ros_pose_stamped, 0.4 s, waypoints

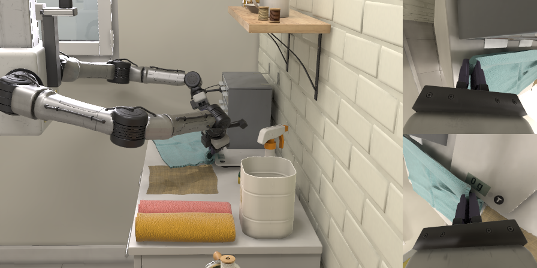R 655 -51 876, 3 63 -78, 52 -68 -52, 4. L 654 418 862, 37 -42 -83, -17 -91 39, 8. Base. Camera 539 -1895 1481, 4 96 -29, 100 -3 1
right_pose: {position: {x: 0.6551, y: -0.0507, z: 0.8763}, orientation: {x: -0.910, y: -0.248, z: -0.103, w: 0.316}}
right_gripper: {position: 0.0042}
left_pose: {position: {x: 0.6543, y: 0.4179, z: 0.8621}, orientation: {x: 0.955, y: -0.041, z: 0.202, w: 0.214}}
left_gripper: {position: 0.0080}
base: {forward: 0.0000, left: 0.0000, turn_left: 0.000}

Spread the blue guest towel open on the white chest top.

right_pose: {position: {x: 0.6370, y: -0.0518, z: 0.9070}, orientation: {x: -0.922, y: -0.193, z: -0.147, w: 0.303}}
right_gripper: {position: 0.0051}
left_pose: {position: {x: 0.6377, y: 0.4160, z: 0.8990}, orientation: {x: 0.956, y: -0.042, z: 0.197, w: 0.212}}
left_gripper: {position: 0.0070}
base: {forward: 0.0000, left: -0.0001, turn_left: 0.000}
